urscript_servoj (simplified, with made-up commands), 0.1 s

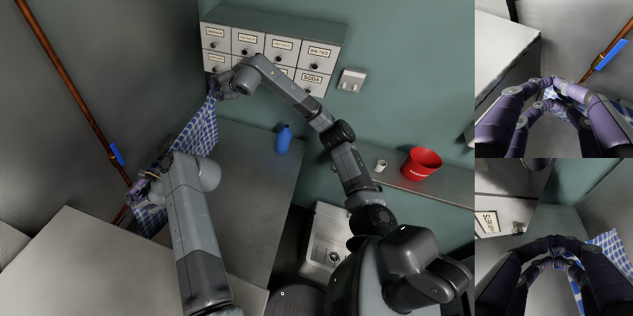R joints 101 67 -65 76 -130 81 35, 767 -594 450, 66 -48 -57, -47 32 -82, 0, tips 22 -5 177, 22 8 178, -22 9 176, -22 -10 177. L joints 138 14 -117 74 -90 71 -11, 767 -13 438, 77 17 -62, 31 -94 13, 0, tips 22 7 177, 22 -11 177, -22 -6 176, -22 6 176. Torso joints 643. Camera 364 235 1078, 22 -60 -77, -93 -36 1
right: servoj([1.7552, 1.1707, -1.1352, 1.3349, -2.2749, 1.4211, 0.6102])
right: rq_move(255)
right: set_thumb([0.022, -0.005, 0.177])
right: set_index([0.022, 0.008, 0.178])
right: set_middle([-0.022, 0.009, 0.176])
right: set_ring([-0.022, -0.010, 0.177])
left: servoj([2.4097, 0.2361, -2.0351, 1.2954, -1.5766, 1.2416, -0.1834])
left: rq_move(255)
left: set_thumb([0.022, 0.007, 0.177])
left: set_index([0.022, -0.011, 0.177])
left: set_middle([-0.022, -0.006, 0.176])
left: set_ring([-0.022, 0.006, 0.176])
set_torso([0.643])

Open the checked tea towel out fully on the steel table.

right: servoj([1.7553, 1.1719, -1.1355, 1.3357, -2.2767, 1.4207, 0.6104])
right: set_thumb([0.022, 0.022, 0.161])
right: set_index([0.022, -0.032, 0.153])
right: set_middle([-0.022, -0.027, 0.155])
right: set_ring([-0.022, 0.027, 0.155])
left: servoj([2.4098, 0.2357, -2.0350, 1.2947, -1.5766, 1.2431, -0.1824])
left: set_thumb([0.022, -0.021, 0.161])
left: set_index([0.022, 0.029, 0.154])
left: set_middle([-0.022, 0.028, 0.154])
left: set_ring([-0.022, -0.028, 0.154])
